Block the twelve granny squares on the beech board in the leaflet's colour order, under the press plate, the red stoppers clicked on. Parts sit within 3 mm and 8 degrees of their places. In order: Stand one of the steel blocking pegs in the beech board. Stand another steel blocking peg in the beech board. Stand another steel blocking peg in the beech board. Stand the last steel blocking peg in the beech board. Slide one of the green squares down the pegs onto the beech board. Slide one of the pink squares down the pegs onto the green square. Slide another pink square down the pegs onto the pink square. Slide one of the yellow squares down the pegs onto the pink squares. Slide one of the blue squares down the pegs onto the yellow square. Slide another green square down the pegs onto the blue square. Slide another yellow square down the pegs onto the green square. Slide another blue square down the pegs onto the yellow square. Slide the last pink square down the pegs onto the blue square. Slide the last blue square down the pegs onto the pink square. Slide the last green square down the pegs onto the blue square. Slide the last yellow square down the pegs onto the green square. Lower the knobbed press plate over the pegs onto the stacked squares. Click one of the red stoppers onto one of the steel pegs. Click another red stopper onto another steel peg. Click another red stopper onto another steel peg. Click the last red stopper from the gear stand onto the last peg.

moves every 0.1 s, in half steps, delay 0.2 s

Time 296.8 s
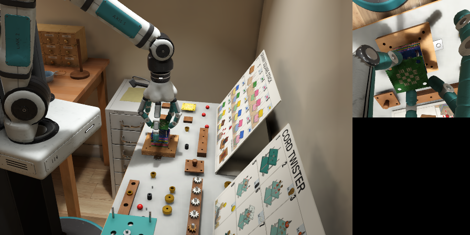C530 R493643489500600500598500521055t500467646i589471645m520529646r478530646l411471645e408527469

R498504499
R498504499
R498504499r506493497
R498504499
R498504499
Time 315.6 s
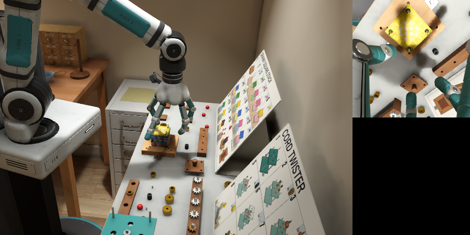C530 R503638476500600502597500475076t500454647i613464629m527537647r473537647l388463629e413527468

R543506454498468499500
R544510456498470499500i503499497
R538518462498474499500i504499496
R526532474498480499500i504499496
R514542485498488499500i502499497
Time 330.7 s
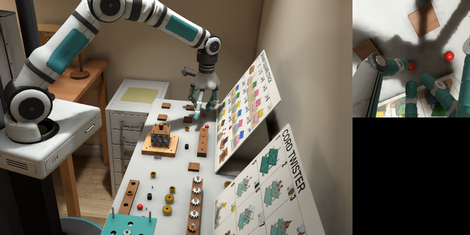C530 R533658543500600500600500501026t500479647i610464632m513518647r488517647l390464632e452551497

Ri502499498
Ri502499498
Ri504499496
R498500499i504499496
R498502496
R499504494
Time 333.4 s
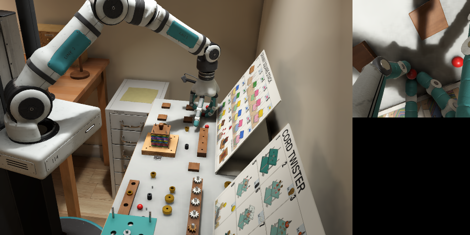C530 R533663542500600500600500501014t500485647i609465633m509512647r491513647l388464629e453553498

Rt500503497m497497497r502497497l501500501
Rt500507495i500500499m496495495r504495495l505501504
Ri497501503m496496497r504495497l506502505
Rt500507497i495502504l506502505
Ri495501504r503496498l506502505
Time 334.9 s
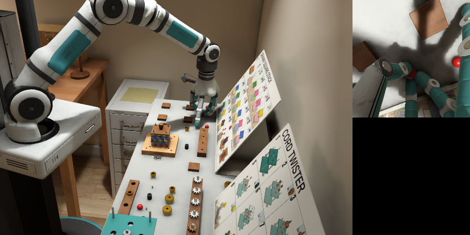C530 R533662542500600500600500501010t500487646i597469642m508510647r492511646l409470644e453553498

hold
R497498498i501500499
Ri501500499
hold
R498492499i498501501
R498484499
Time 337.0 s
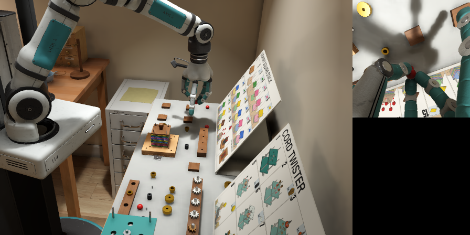C530 R523640524501600501599499510010t500487646i591470644m508510646r492511646l411471645e438538486

R454488427498486499500
R456490428500486500500
R457492429499488502500
R458492431499488502500
R460490435499488502500
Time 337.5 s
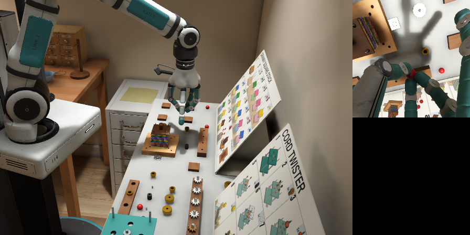C530 R510638502500600501597499524010t500487646i590471645m508510646r492511646l411471645e422530475

R463490439498490499500
R465490443498494499500
R470494450i499500500r503496498
R474502458
R482512468
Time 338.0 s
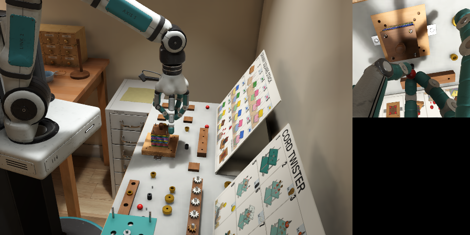C530 R500636487501600501595499532010t500487646i589471645m508510646r492511646l411471645e411527469

R488520478
R493518489
R496512495
R499508497
hold
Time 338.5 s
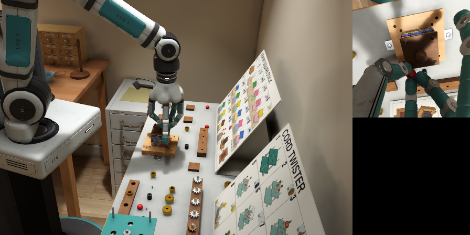C530 R498641482500600500595499531010t500487646i588471645m508510646r492511647l411471645e410527469

R498502499
hold
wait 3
R498500499
hold
R497502498
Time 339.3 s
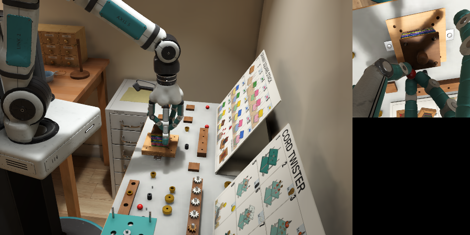C530 R498642482501600500595499531010t500487646i588471645m508510646r492511647l411471645e410527469

hold
R499502497
Rt500506496m497497498r504495497
R498502499
hold
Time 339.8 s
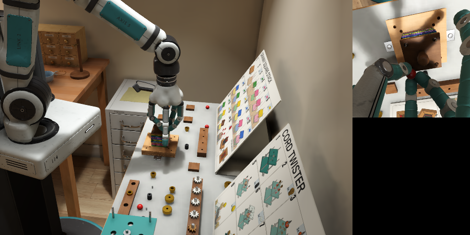C530 R498643481500600500595500531010t500487646i588471645m508510646r492511647l411471645e411527469

R498502499
R498502499
hold
R497500501
R498502499
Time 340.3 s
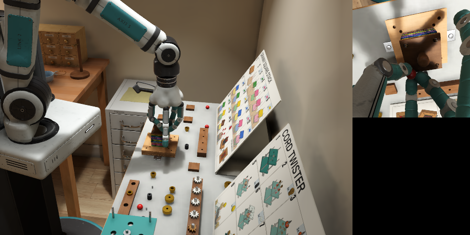C530 R498643482500600500595500531010t500488645i588471645m508511646r492511647l411471645e411527469

hold
R498502499
hold
R498502499
hold
hold
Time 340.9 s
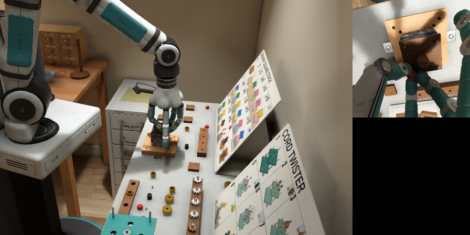C530 R498644482501600500595499531010t500488645i588471645m508511646r492511647l411471645e412527469

hold
R497500498t500510495i504499499m493492495r506490494l497499498
R498504499t500518489i505499498m489487490r510485489l496499498
R498508499t500521486i502500499m487484487r512483486l498500499
R498510499i499501501m488485488
Ri498501501r512483487l502501501
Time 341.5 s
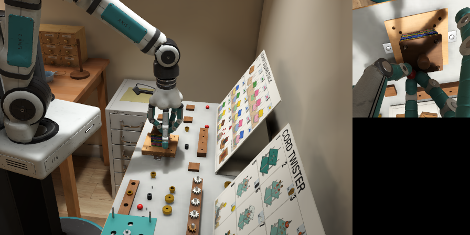C530 R498645482501600500595499531008t500489645i592470644m507510646r493511646l409470644e412527469

Ri498501501
hold
R497508498
hold
hold
hold
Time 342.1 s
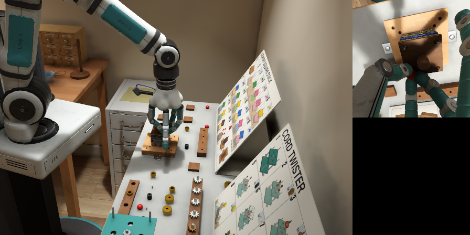C530 R498645482501600500595499531008t500489645i590471645m507510646r493510646l410471645e412527469

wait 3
R498506499
R498502499
R498500499
R498498496
hold
R498500499
hold
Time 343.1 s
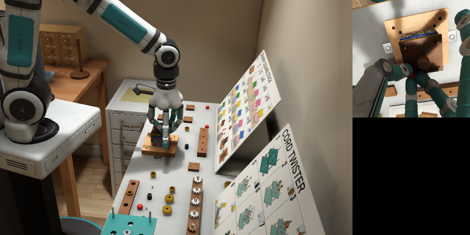C530 R498645481501600500595499531008t500489645i590471645m507510646r493510646l410471645e412527469

hold
hold
R498498499
R498496499
R498496499
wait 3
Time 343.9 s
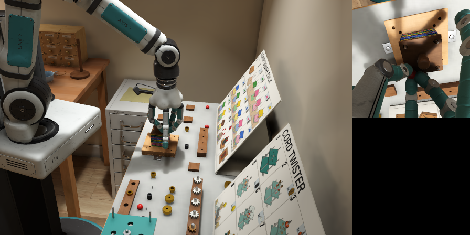C530 R498645482501600500595499531007t500489645i590471645m507510646r493510646l410471645e412527469

hold
Rt500515491i499500500m490489492r509486490l501500501
R498500499t500510494m493493494r506490493
Rt500504498i500500501m497497498r502497498l501500500
Rt500500499i501500500m500500499r500501500l500500499
Rm501500500l499500499
Rt500500499m500500499r500500499
Rt500500499m500501499r500500499
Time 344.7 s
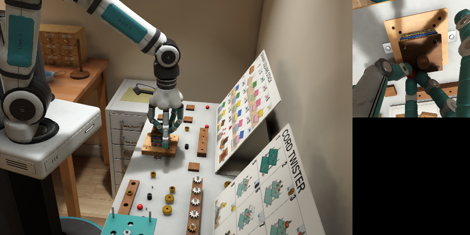C530 R498645482500600500595500531010t500488646i590471645m508511646r492511646l411471645e412527469

Rt500498500m501502500r498502500
Rt500493500i508497496m504506500r495506500l493498496
Rt500491501i513495492m504506500r495506500l485495491
Rt500494501i516495490m503505500r497504500l484495490
Ri513496491
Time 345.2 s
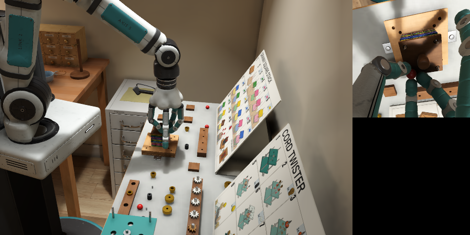C530 R498645482500600500595500531019t500483645i593470644m511514646r489515646l407470643e412527469

Ri511497492m501501501r500500501l491497493
Ri508497494l493498494
Rl494498495
hold
Ri501499498
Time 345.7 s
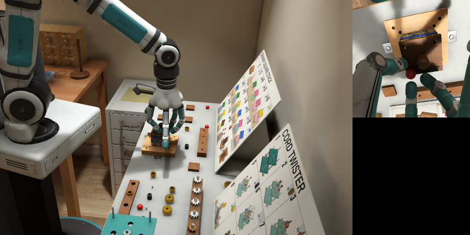C530 R498645482501600500595499531028t500478646i611464631m513518647r487518647l390464631e412527469

hold
Ri503499497
R498494499
R498488496
R498480496
R498476499
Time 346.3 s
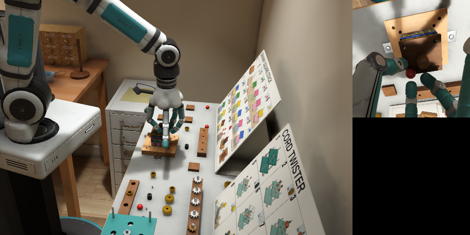C530 R498644482501600500595499531027t500478646i611464631m513518647r487518647l387464629e411527469

R498470499
R499468502
R505470515
R514476530500502500500t500501500i501500499m499499500r501499500
R521488546500506500500t500502499m498498499r502497499l501500501
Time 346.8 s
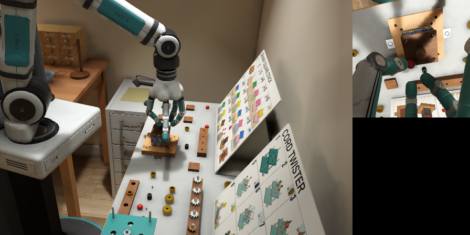C530 R498636483501600500595499531027t500478646i611464630m513518647r487518647l387464629e408527469

R526500556502510501500t500501500m499499500r501499500l500499500
R529502563502514501500i503499497l500499500
R533502565500516500500l500500499
R534502571501516498500l500501500
R536506574501516498500
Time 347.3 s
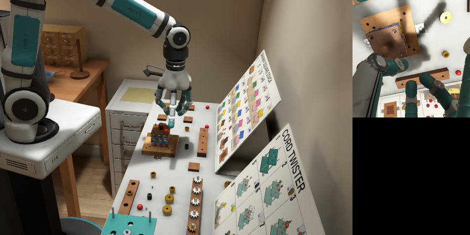C530 R505635497500600500597500523024t500480646i611464631m512517647r488516647l387463629e415528471

R537506577500518500500
R537504580502518501500
R538504583503518499500
R538506583501518498500l498499498
R541504582501518498500
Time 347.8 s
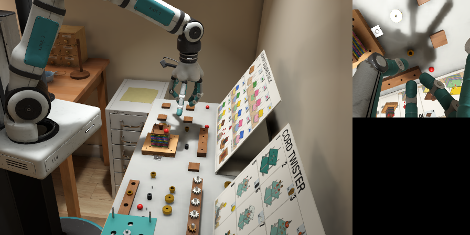C530 R516637520499600500600501505025t500480646i612464630m512517647r488516647l390465632e431534482

R542502580501518498500
R538504578501518498500l496499496
R536506579503518499500
R536504579503512499500
R534506573501506498500
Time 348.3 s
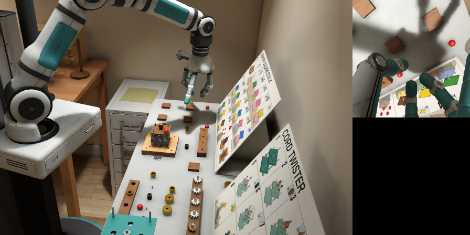C530 R527639540500600499599500489025t500480646i612464630m512517647r488516647l390464632e442542491

R532516562
R528530550
R520546529l497498497
R514556508
R508556498l497499497
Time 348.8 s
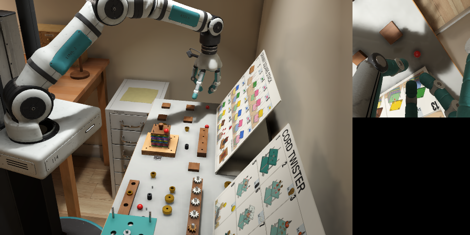C530 R536646558500600500599500485025t500480646i612464630m512517647r488516647l389464631e454557504

R507550497l499500499
R506540499
R503532499l499500499
R498520499
R496510500l498499498
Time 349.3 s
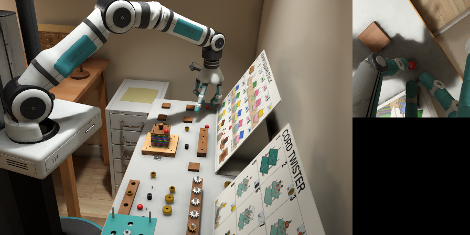C530 R539659558500600500599500485025t500480646i612464630m512517647r488516647l389464631e457561505

hold
hold
R498498499
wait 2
R497500498
R497502498
